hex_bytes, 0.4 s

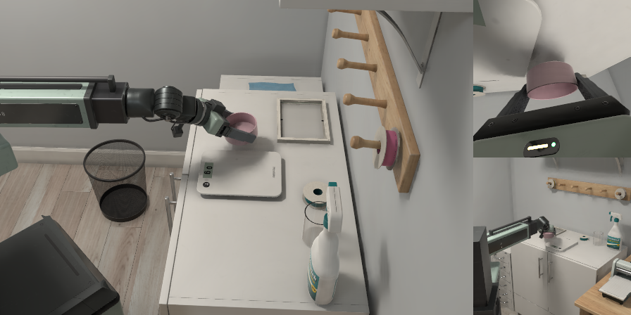R 12 925 1130, 70 61 37, -47 0 88, 94. Camera 992, 0 68 74, 100 0 0

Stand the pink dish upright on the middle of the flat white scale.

9264036B58A181E87A336
